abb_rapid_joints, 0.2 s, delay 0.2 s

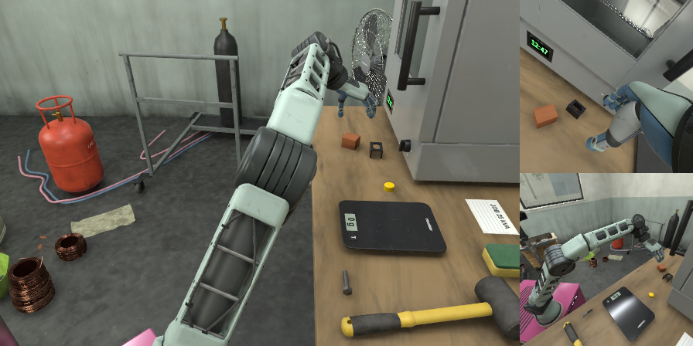R joints -2 37 45 58 -66 78 85, 1018 159 168, 18 6 -98, 74 -66 9, 60, tips 13 3 105, 18 76 106, 3 76 105, -10 77 102, -23 78 91. Camera 210 -440 626, 52 65 -55, 77 -64 -3
MoveAbsJ [-1.7,36.8,44.5,57.6,-65.6,78.3,85.4], vmax, fine, tool0;
g_MoveTo 60.3;
Set_thumb [12.6,2.9,105.0];
Set_index [17.7,75.5,105.7];
Set_middle [3.4,76.2,105.3];
Set_ring [-10.5,77.0,102.3];
Set_little [-23.5,77.5,90.8];

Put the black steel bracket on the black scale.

MoveAbsJ [-7.8,48.3,38.6,42.0,-69.2,78.8,85.8], vmax, fine, tool0;
g_MoveTo 60.4;
Set_thumb [12.7,2.7,105.0];
Set_index [17.6,75.7,105.7];
Set_middle [3.4,75.5,105.3];
Set_ring [-10.5,77.6,102.2];
